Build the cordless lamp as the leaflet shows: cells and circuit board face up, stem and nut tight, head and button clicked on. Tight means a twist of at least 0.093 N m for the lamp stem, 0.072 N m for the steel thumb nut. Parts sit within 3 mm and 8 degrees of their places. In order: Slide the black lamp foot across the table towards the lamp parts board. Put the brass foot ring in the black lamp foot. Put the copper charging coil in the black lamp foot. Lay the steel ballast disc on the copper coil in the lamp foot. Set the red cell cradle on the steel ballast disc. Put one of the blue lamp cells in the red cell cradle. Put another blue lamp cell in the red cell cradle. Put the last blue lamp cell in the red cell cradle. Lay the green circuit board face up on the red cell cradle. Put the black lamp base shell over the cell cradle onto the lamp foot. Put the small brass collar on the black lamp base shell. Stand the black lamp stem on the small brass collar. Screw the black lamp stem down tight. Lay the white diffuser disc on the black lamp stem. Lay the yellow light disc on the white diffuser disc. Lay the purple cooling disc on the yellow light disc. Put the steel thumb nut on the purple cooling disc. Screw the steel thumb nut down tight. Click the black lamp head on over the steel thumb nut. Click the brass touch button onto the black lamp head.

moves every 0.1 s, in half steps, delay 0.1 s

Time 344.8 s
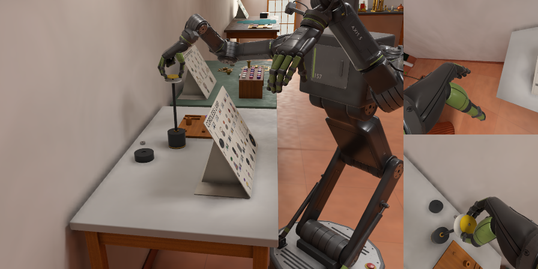C524 R465604630497600501400497491042t516518624i524575625m506575625r490543556l478542551e525595689 L551574486500600500582500558096t515512623i521394624m504394625r487393622l472396602e620583488

hold
Re498508494
Re496524485
R503498497e493534475
Re492538468
Re492538465
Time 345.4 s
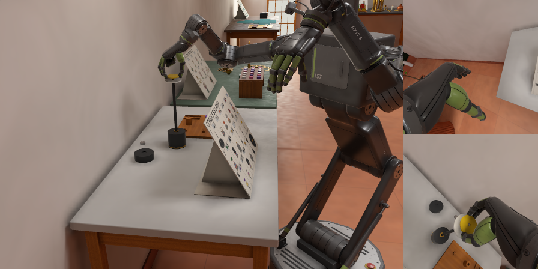C524 R465604630497600500400497491042t516518624i524575625m506575625r490543556l478542551e524599686 L551574486500600500582500558096t515512623i521394624m504394625r487393622l472396602e620583488

Re495534468
R503498500501500502500
hold
hold
R503502500t500518496
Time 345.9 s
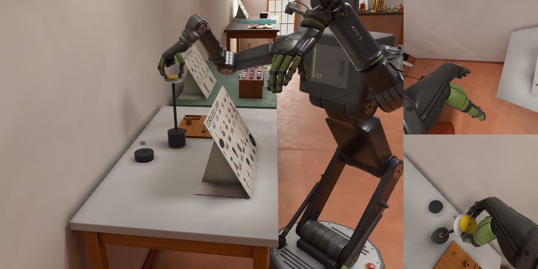C524 R465604630497600501400497491042t516518624i524575625m506575625r490543556l478542551e523605681 L551574486500600500582500558096t515512623i521394624m504394625r487393622l472396602e620583488

R503508500t500514498i499494499m500493498
Rt500505500i500498500m500498500
Rt500499500i500501500m500501500
Rt500497500i500503500m500503500
Rt500495500i500505500m500505500
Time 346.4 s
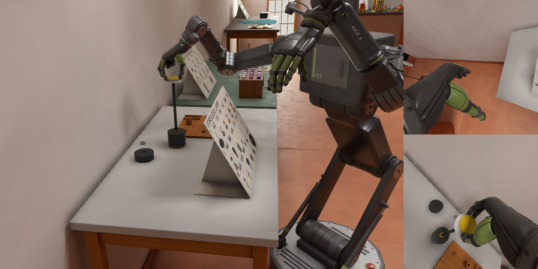C524 R465606630497600501400497491045t516516625i524576626m506576626r490543556l478542551e524606681 L551574486500600500582500558096t515512623i521394624m504394625r487393622l472396602e620583488

Rt500489500i500512500m500511500r500498503l501498502
Rt500492500i500509500m500508500r500497504l500499503
Rr500499505l500499504
R504494499t499500500r500499503l500499503
R507474502r500500502l501498504
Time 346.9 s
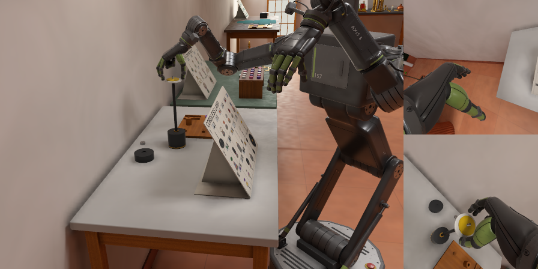C524 R465606630497600501400497491065t516507625i524587626m506586625r490541560l478541554e524606681 L551574486500600500582500558096t515512623i521394624m504394625r487393622l472396602e620583488

R509458511t499504500i500496500m500496500r500499505l501499505e494474505
R516472549500496500500t500504500i500498500m500498500r500500504l501500503e521462560
R527496584500494500500i500496500m500496500r500500503l500500502e553460606
R530508578500492500500t500509500i500490500m500495500e560464598
R526512551500492500500i500494500m500495500r500500501e554458575
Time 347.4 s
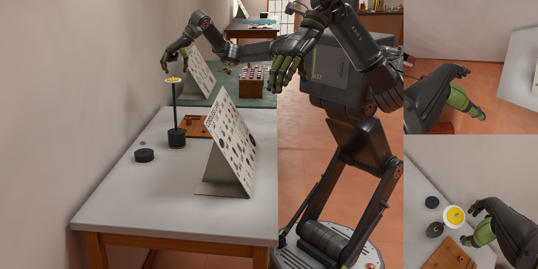C524 R468601642497600501401497488057t515511625i524583626m506583626r490540565l478539559e529599693 L551574486500600500582500558096t515512623i521394624m504394625r487393622l472396602e620583488

R521512532499492498500t500503500i500495500m500495500e555434571
R520510528500494500500t500503500i500497500m500495500e572386573
R523510525500492500500t500504499i500496499m500497499r500500499e575360557
R530514530500490500500t500501500i500498500r501500500e580358538
R541532544499486498500t500501500m500499500r500500501e590380527
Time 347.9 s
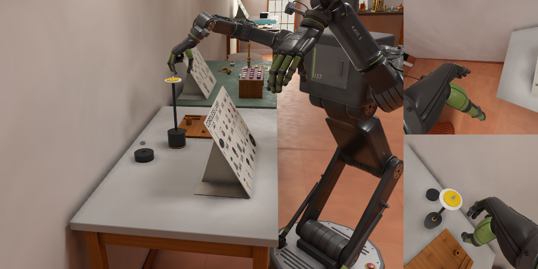C524 R474605650497600501402497480040t515519624i524574625m506576625r490540566l478539560e546575712 L551574486500600500582500558096t515512623i521394624m504394625r487393622l472396602e620583488

R550546555499482498500r500500501e593414525
R552558566497482500500e586450523
R547566573497486500500
R539570576499490498500
R532572577502490499500
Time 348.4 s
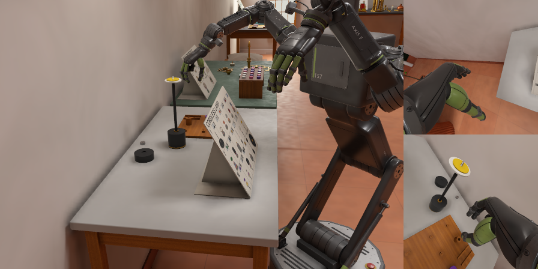C524 R486620667498600500406498467041t515519625i524574626m506575625r490540567l478539560e568555718 L551574486500600500582500558096t515512623i521394624m504394625r487393622l472396602e620583488

R530574578500490500500
R532574580500490500500
R536572579502490499500
R539572576502490499500
R536576569500488500500
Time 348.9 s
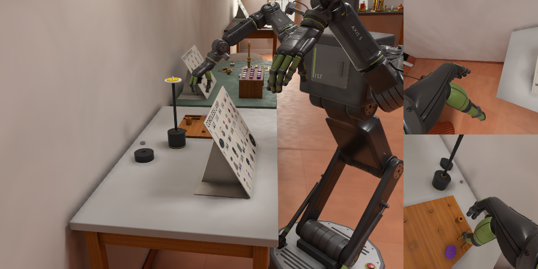C524 R495643690498600500410498457041t515519625i524574626m506575625r490540567l478539560e580560723 L551574486500600500582500558096t515512623i521394624m504394625r487393622l472396602e620583488

R529582561500486500500t500497500i500503500m500503500
R524582548502478499500t500492500i500508500m500507500
R517578533503470497500m500507500
R513568515502466499500
R509558505502470499500
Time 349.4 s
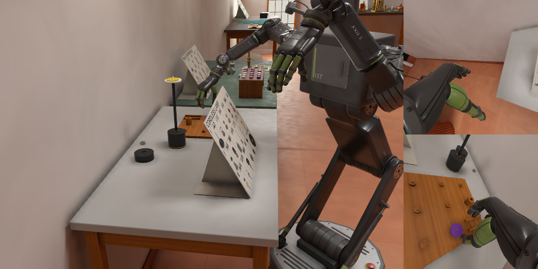C524 R500662701500600499419499442054t515512625i524581626m506581625r490540567l478539560e583576727 L551574486500600500582500558096t515512623i521394624m504394625r487393622l472396602e620583488

R506534501503480500500
R504510499
hold
hold
R504516499
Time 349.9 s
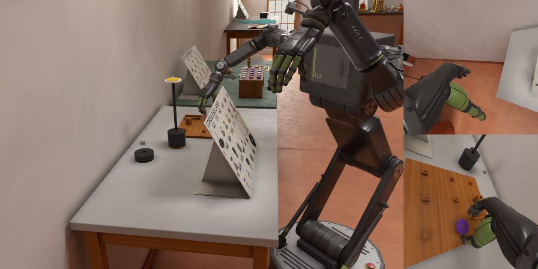C524 R501669702500600500427500432056t515512625i524582626m506582625r490540567l478539560e581584727 L551574486500600500582500558096t515512623i521394624m504394625r487393622l472396602e620583488

R506534501
R503534500
R501522502
R502510499
R503500497
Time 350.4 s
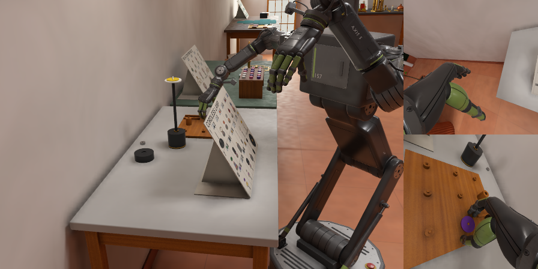C524 R501676702500600500426500432056t515512625i524582626m506582625r490540567l478539560e580587726 L551574486500600500582500558096t515512623i521394624m504394625r487393622l472396602e620583488

hold
Rt500507500i500495500m500495500
hold
Ri500495500m500495500
Rt500505500i500494500m500495500
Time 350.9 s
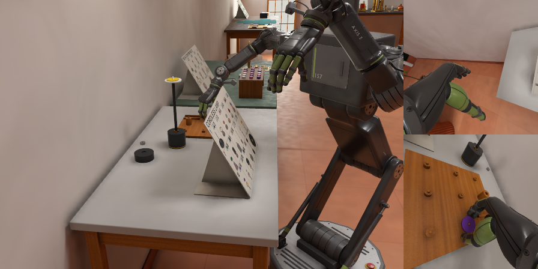C524 R501676702500600500426500432046t515517625i524578626m506578625r490540567l478539560e580587726 L551574486500600500582500558096t515512623i521394624m504394625r487393622l472396602e620583488

Rt500501500i500498500m500499500r500500499
Rt500506499i499496499m500497499r500500498l501500498
Rt500502500i500498500m500499500r500500499l501500500
Rt500506499i500496500m500496500r500500498l500500499
Rt500505499i500496500m500497500r500500497l500500497
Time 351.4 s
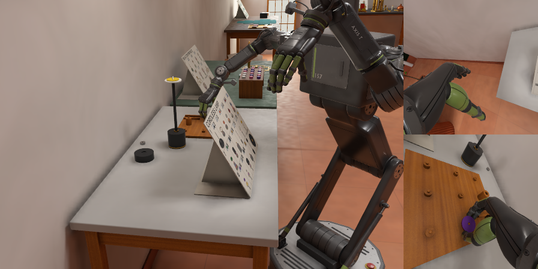C524 R501676702500600500426500432037t515522624i524573626m506574625r490540565l479539559e580587726 L551574486500600500582500558096t515512623i521394624m504394625r487393622l472396602e620583488

Rt501507499i499495499m500496499l501500497
R502496499m500496499r500500497
R502492499r500500497l501501498
R502486499l500500498
R502482499t500507499m500498500r500501497l500500498
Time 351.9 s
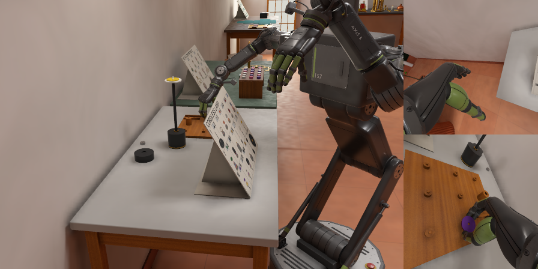C524 R501675702500600500426500432035t515522624i523571625m506572625r490540561l479540555e580587726 L551574486500600500582500558096t515512623i521394624m504394625r487393622l472396602e620583488

R502480499
R502486499l500501499
hold
Rr499501499l500501499
hold
R501492502t501509498i500495499m500496499l500501499
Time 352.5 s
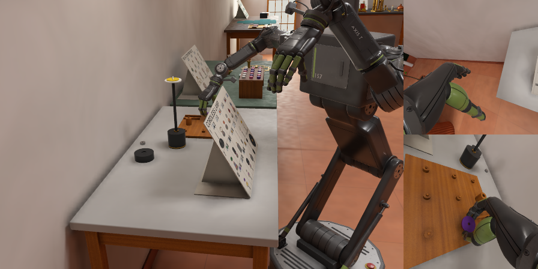C524 R501672701500600500426500432035t515522624i523572625m506572625r490541558l479540553e580585726 L551574486500600500582500558096t515512623i521394624m504394625r487393622l472396602e620583488

R496468508500502500500t501514497i500492499m500494498r500501499
R489440509500504500500t502517496i499491498m500493497
R481418492500504500500t502517496i499490498m500492498r500501499
R475408469500504500500t502517496r500501499l500501499
R473410447500504500500i499490498
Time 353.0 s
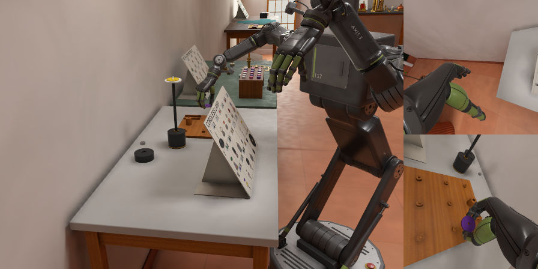C524 R497659701500600500425500434033t515523624i524571625m506571625r490542557l478541552e582581727 L551574486500600500582500558096t515512623i521394624m504394625r487393622l472396602e620583488

R474418433
R475424428500502500500
R475426428500504500500
R475426428
R473424426498502501500
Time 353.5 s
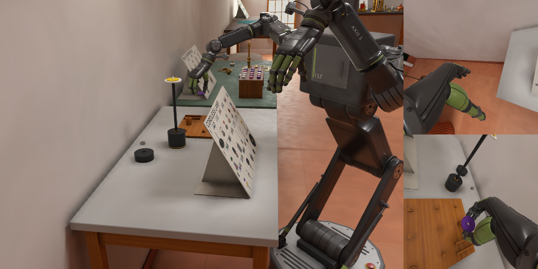C524 R490638684500600501423500437033t515523624i524571625m506571625r490543556l478542551e576571725 L551574486500600500582500558096t515512623i521394624m504394625r487393622l472396602e620583488

R472422428498502501500
R472424428500504500500
R472426428
R472426428500504500500
R466428433498506501500
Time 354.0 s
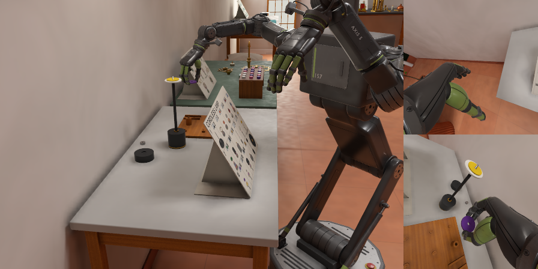C524 R482619664500600500421500438033t515523624i524571625m506571625r490543556l478542551e565571721 L551574486500600500582500558096t515512623i521394624m504394625r487393622l472396602e620583488

R459432438500506503500
R453434440501508502500
R450438435501510502500
R448452424501514502500
R450466417501516502500e409536414
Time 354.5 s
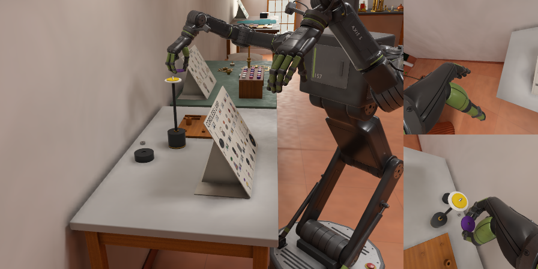C524 R469602647499600500417499445033t515523624i524571625m506570625r490543556l478542551e543581710 L551574486500600500582500558096t515512623i521394624m504394625r487393622l472396602e620583488

R462482425500514503500e434520425
R474490443500512503500
R490498469
R500496490501502502500
hold
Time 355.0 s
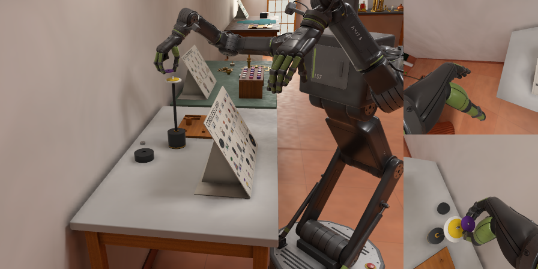C524 R461599632499600501411499454033t515523624i524571625m506570625r490543556l478542551e527587693 L551574486500600500582500558096t515512623i521394624m504394625r487393622l472396602e620583488

hold
hold
hold
R504498499
R504500499
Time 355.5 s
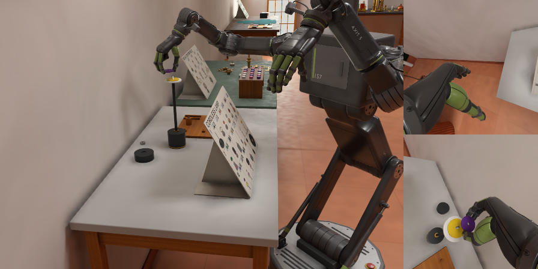C524 R461599632498600501411499454033t515523624i524571625m506570625r490543556l478542551e527587693 L551574486500600500582500558096t515512623i521394624m504394625r487393622l472396602e620583488

hold
hold
hold
R515502496
R523508494498500501500
R523512494
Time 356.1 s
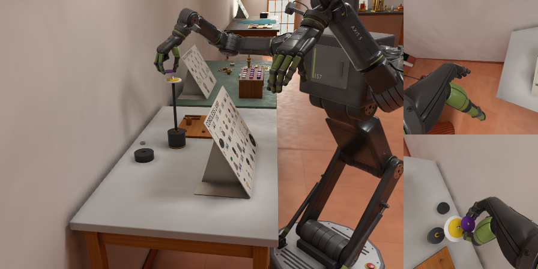C524 R462600632498600501411499454033t515523624i524571625m506570625r490543556l478542551e528587694 L551574486500600500582500558096t515512623i521394624m504394625r487393622l472396602e620583488

R517510496
R512506498
R504500499
hold
hold
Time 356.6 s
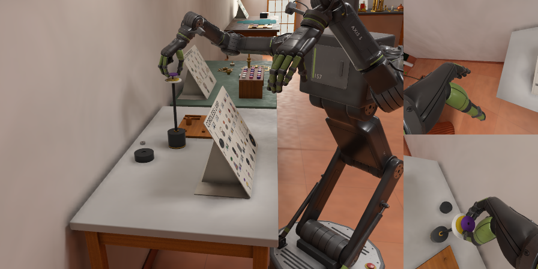C524 R465602631498600500411498454033t515523624i524571625m506570625r490543556l478542551e530587696 L551574486500600500582500558096t515512623i521394624m504394625r487393622l472396602e620583488

hold
Rt503517496i498489498r500500499
hold
R503496500
hold
hold
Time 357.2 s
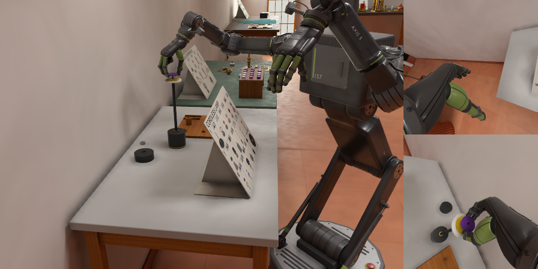C524 R465602631498600500411498454033t516523624i524571626m506570625r490543556l478542551e529587696 L551574486500600500582500558096t515512623i521394624m504394625r487393622l472396602e620583488

R503496497
R503498497
R503504497
R504508499
R503504500
R503500500
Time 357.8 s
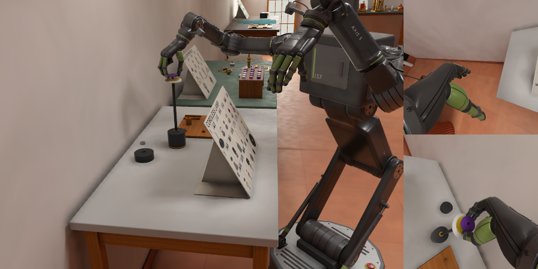C524 R465603631498600500411498454033t516523624i524571626m506570625r490543556l478542551e530588696 L551574486500600500582500558096t515512623i521394624m504394625r487393622l472396602e620583488

hold
hold
R504496499t500518496i498489497m501494498
R506494498
R504496499
R502502499
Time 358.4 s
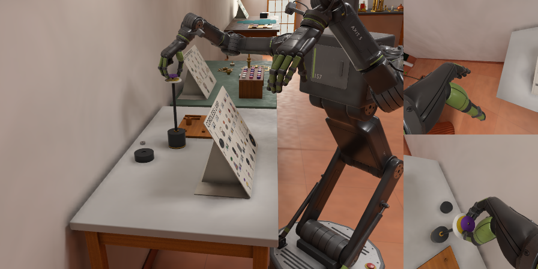C524 R465604631498600500411498454033t515523624i523570625m507570625r490543556l478542551e530588697 L551574486500600500582500558096t515512623i521394624m504394625r487393622l472396602e620583488

hold
hold
R504496499
hold
R504496499498500501500
hold
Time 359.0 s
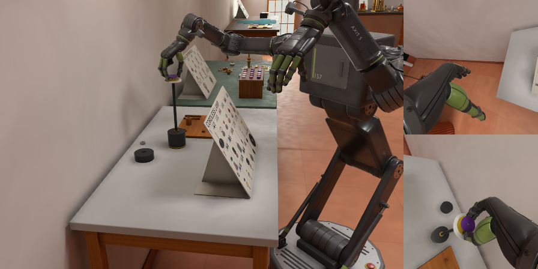C524 R465604631498600500411498454033t515523624i523570625m507570625r490543556l478542551e530588697 L551574486500600500582500558096t515512623i521394624m504394625r487393622l472396602e620583488

R503498500
R503500500t503518496i499490498
R503502500t501509498i499495499m500497499
Rt499500500i499500500m500499500
Rt499498500i500502500m500502500
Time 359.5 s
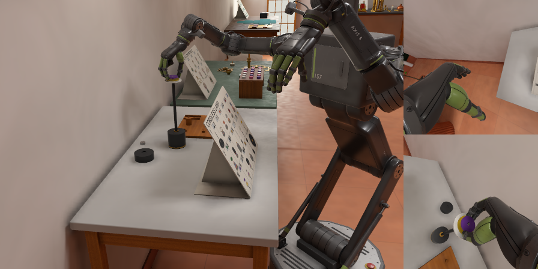C524 R465605631497600500411498454033t515522624i523571626m507570625r490543556l478542551e530588697 L551574486500600500582500558096t515512623i521394624m504394625r487393622l472396602e620583488

Rt500496500i500504500m500504500
Rt500491500i500510500m500511500r500499502l500499501
Rt501491500i500509500r500497503l501498505
Rt500494500m500506500r500498506l500499503
Rr500499504l501498505
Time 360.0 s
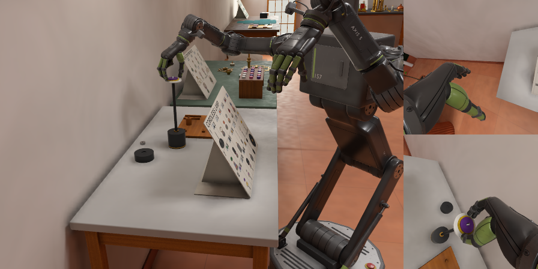C524 R465605631497600500411498454051t515514625i523580626m507580625r490541557l478541552e530588697 L551574486500600500582500558096t515512623i521394624m504394625r487393622l472396602e620583488

Rl500499504
Rt500501500r500500502
R503484500r500500502l500500502
R502462499r500500502
R491456508503494503500t500488500i500512500m500512500r500500502l501500501
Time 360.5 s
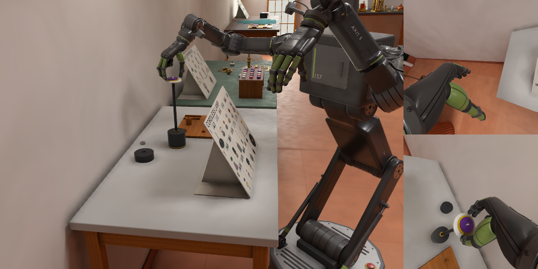C524 R465604631497600500411498454055t515512624i523582626m507581625r490540563l478539558e530588697 L551574486500600500582500558096t515512623i521394624m504394625r487393622l472396602e620583488

R473470524508482506500t500476499i500519500m500524500r500500502
R460486540510474510500t500477499i500518500m499523500r500500502
R453496546513470513500
R451506548513468515500i500506499
R453516541511468514500
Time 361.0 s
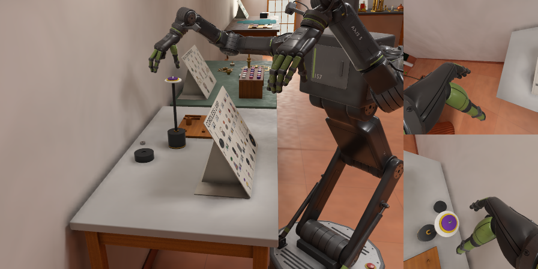C524 R456598638491599506421496439096t515489623i523602625m506606626r490540565l479539559e528587695 L551574486500600500582500558096t515512623i521394624m504394625r487393622l472396602e620583488

R453530531513468513500
R450550521513470513500
R449572511513470513500
R455586498511472514500
R460594492511472514500
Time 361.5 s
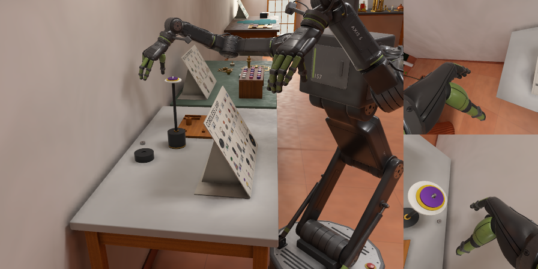C524 R440612646476596512444496417096t515488623i523604625m506607626r490540566l479539559e526592691 L551574486500600500582500558096t515512623i521394624m504394625r487393622l472396602e620583488

R462598495510472512500e488524476
R467586498509476511500e490524475
R476560499508484509500
R487534497505490506500
R497510497
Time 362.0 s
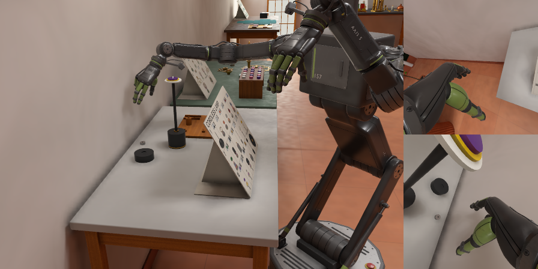C524 R431633645465593514462499408096t515488623i523604625m506607626r490540566l479539559e524597686 L551574486500600500582500558096t515512623i521394624m504394625r487393622l472396602e620583488

hold
hold
R503498500
R503502500 L503502500
R503510500e496512495 L503512500e499514498
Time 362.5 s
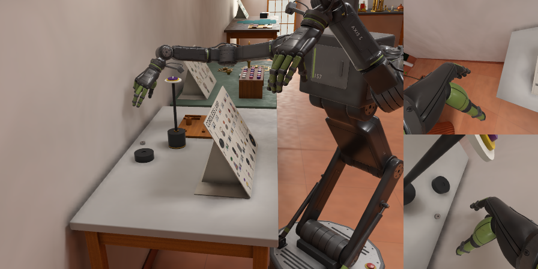C524 R430635645464592514463500407096t515488623i523604625m506607626r490540566l479539559e524598686 L551574486500600500582500558096t515512623i521394624m504394625r487393622l472396602e620583488

R504522499e496528495 L504524499e498526501
R504536499e499540496 L504538499e498540501
R504544499e497540497 L503544500e502546499
R502542499e497540497 L503546500e500544500
R502540499e497544497 L503544497e500544500
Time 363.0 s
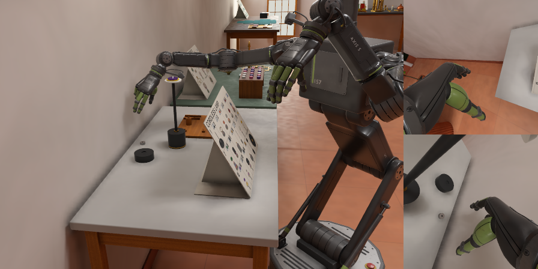C524 R430643645464592514463500407096t515488623i523604625m506607626r490540566l479539559e524605686 L551582486500600500582500558096t515512623i521394624m504394625r487393622l472396602e620591487

R503542500e499548496 L504544499e498546501
R503538500e499542496 L503538500e498540501
R503532500e497536497 L503534500e498536501
R502532499e497538497 L503534500e498536501
R504538499e497544497 L504540499e498542501
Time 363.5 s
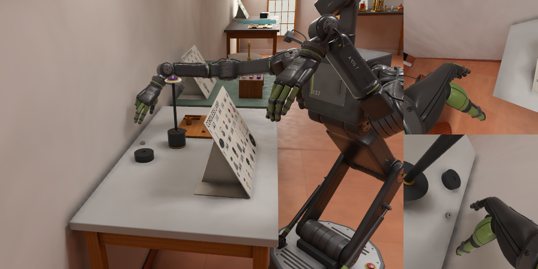C524 R430654645464592514463500407096t515488623i523604625m506607626r490540566l479539559e524616685 L551594486500600500582500558096t515512623i521394624m504394625r487393622l472396602e620602487

R504536499e497540497 L504536499e498538501
R503534500e497536497 L503534500e498536501
R503528500e497534497 L502532499e498534501
R503528500e497534497 L502530499e498532501
R502528499e497534497 L503530500e498532501
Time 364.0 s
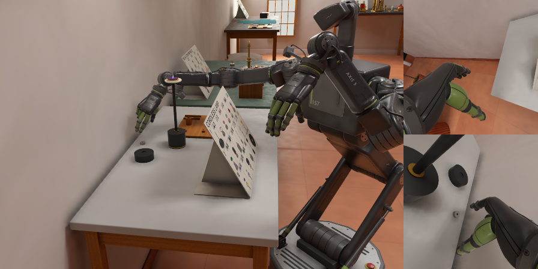C524 R430664645464592514463500407096t515488623i523604625m506607626r490540566l479539559e524626685 L551604486500600500582500558096t515512623i521394624m504394625r487393622l472396602e620612487

R503524500e496534498 L503526500e496530501
R503510500e500522500 L504512499e496518501
hold
hold
hold
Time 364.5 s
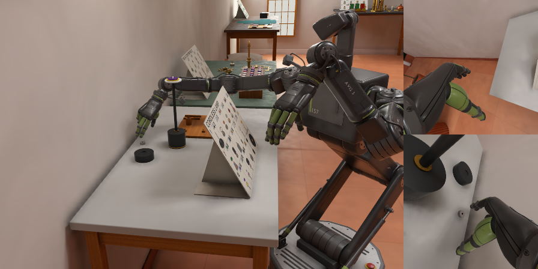C524 R430669645464592514463499407096t515488623i523604625m506607626r490540566l479539559e524632685 L551609486500600500582500558096t515512623i521394624m504394625r487393622l472396602e620618488

hold
hold
Rm500497500
Ri497502499m499476498
Ri494502499m499449480
Ri493502499m500446460
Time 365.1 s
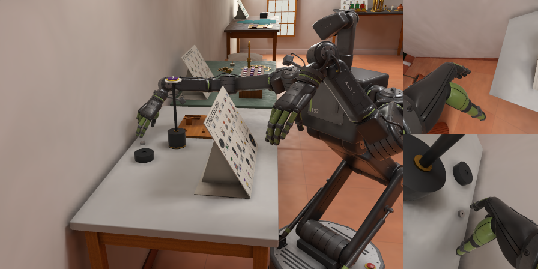C524 R430669645464592514463499407096t515488623i523604625m506600626r490540566l479539559e524632685 L551609486500600500582500558096t515512623i521394624m504394625r487393622l472396602e620618488

Rm501464457
hold
hold
Rm500499494
Rt500502501i499498501m500500495
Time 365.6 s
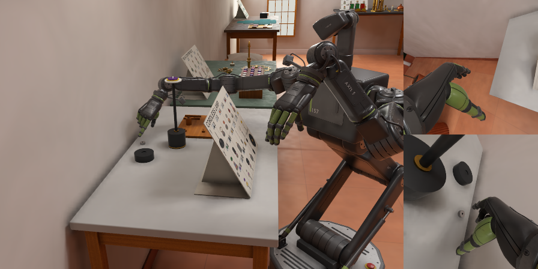C524 R430670645464592514463499407072t515488623i516605624m506544579r490540566l479539559e524632685 L551609486500600500582500558096t515512623i521394624m504394625r487393622l472396602e620618488

R498504491t500512501i499489501
R490516482i499489501
R485524476t500513501i500486496
R484524477i500487489
R484522477t500504498i501486483
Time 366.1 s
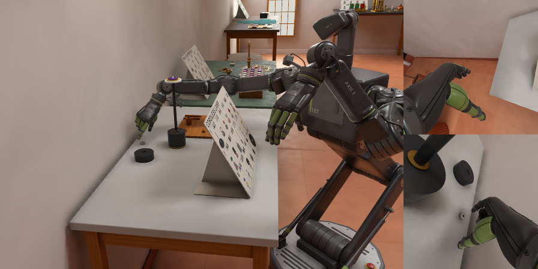C524 R428673642464592514463500407052t515501626i515592625m506544574r490540566l479539559e522634681 L551609486500600500582500558096t515512623i521394624m504394625r487393622l472396602e620618488

R487522477t500506493i501489487 L503498500
R492520484t501510485i502492493
R498516491t501510483i501497498
R503514497t501510488i501497500
R503514497t499499501i500498499
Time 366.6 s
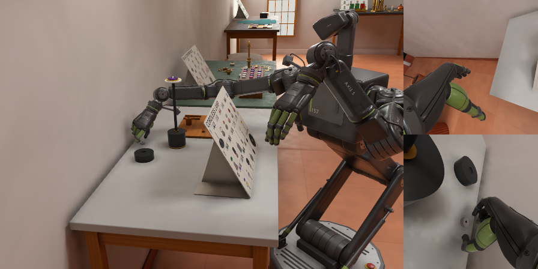C524 R424679637464592514463500407031t516514612i517574608m506544574r490540566l479539559e520636674 L551609486500600500582500558096t515512623i521394624m504394625r487393622l472396602e620618488

R503514497t499498502i500499500
R504514499t500502498
R504510502t501506495i500497499m500500498r500500499l500500499
Rt501507496i500496499m500500497r500500497l500500497
Rm500500497
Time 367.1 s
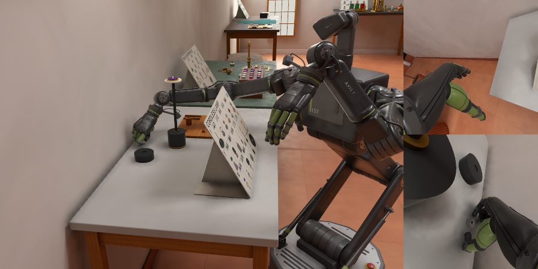C524 R425684637464592514463500407025t516518607i517572607m506544574r490540566l479539559e520638674 L551609486500600500582500558096t515512623i521394624m504394625r487393622l472396602e620618488

Ri500498500m500500497r500500497
Rt500502500i500498500m500500497r500500497l501501498
Rt500503500i500497500m500500497l501501498
Rt501503500m500500497r500500497l501501498
Rt501503500i500497500m500500497r500501498l500500498
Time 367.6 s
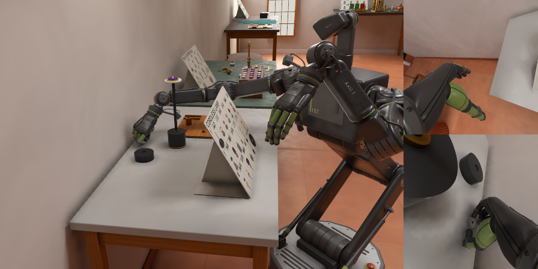C524 R424684637464592514463499407016t516524606i517566606m506544568r490540560l479540555e520638674 L551609486500600500582500558096t515512623i521394624m504394625r487393622l472396602e620618488

Rt501503500i501497500m500500497r500501498l500500498
Ri500497500l500501498
Rt500503500i500497500r499501499
Rr499501499
Rt500501500
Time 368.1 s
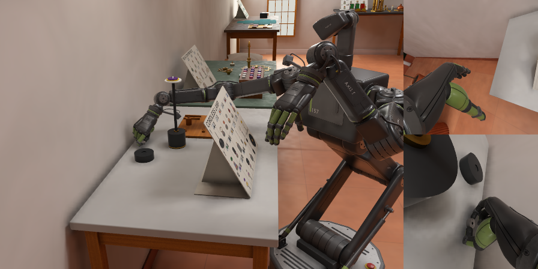C524 R424684637464592514463499407011t517528606i518563606m506544565r490542558l479541552e520638674 L551609486500600500582500558096t515512623i521394624m504394625r487393622l472396602e620618488

Rt500501500i500498500m500500501r500500501l500499501
R502494499m500500502r500500502l500499502
R502488499
R503482497t500502500i500498500
R504478499m500500501r500500501
R503482500
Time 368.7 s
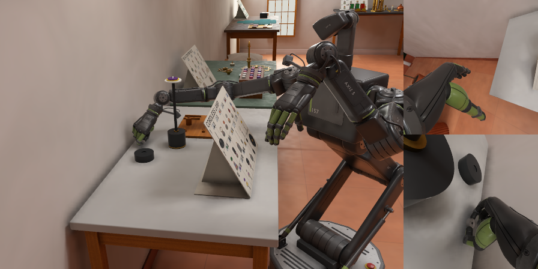C524 R424682637464592514463500407010t517528606i518563607m506544567r490542560l478540554e520637674 L551609486500600500582500558096t515512623i521394624m504394625r487393622l472396602e620618488

R502488499
Rt501501499i501497499l501500501
hold
hold
R509482508t500502499i500496499
